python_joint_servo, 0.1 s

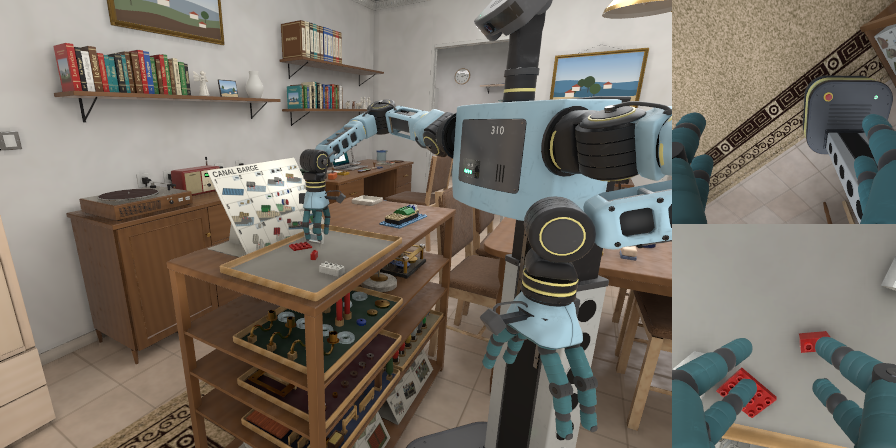R joints -35 106 14 112 -86 67 151, 388 -405 76, -1 0 -100, 55 84 0, 46, tips 18 -31 131, 19 31 131, -19 31 131, -19 -30 132. L joints 71 101 -91 138 -102 74 -52, 282 344 69, 0 0 -100, 0 -100 0, 112, tips 19 66 131, 19 -66 131, -19 -66 131, -19 66 131. Torso joints 737. Base. Camera 655 675 421, -28 -92 -27, -96 29 -2
right.servo_j([-0.603, 1.842, 0.252, 1.954, -1.493, 1.166, 2.635])
right.gripper.move(0.046)
right.move_thumb(0.018, -0.031, 0.131)
right.move_index(0.019, 0.031, 0.131)
right.move_middle(-0.019, 0.031, 0.131)
right.move_ring(-0.019, -0.030, 0.132)
left.servo_j([1.234, 1.768, -1.597, 2.401, -1.786, 1.286, -0.908])
left.gripper.move(0.112)
left.move_thumb(0.019, 0.066, 0.131)
left.move_index(0.019, -0.066, 0.131)
left.move_middle(-0.019, -0.066, 0.131)
left.move_ring(-0.019, 0.066, 0.131)
torso.move(0.737)
base.move(0.000, 0.000, 0.000)

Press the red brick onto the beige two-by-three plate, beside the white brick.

right.servo_j([-0.775, 1.990, 0.347, 1.874, -1.396, 1.048, 2.568])
right.move_thumb(0.018, -0.030, 0.131)
right.move_middle(-0.019, 0.031, 0.132)
right.move_ring(-0.019, -0.031, 0.132)
left.servo_j([1.234, 1.768, -1.596, 2.403, -1.786, 1.286, -0.906])
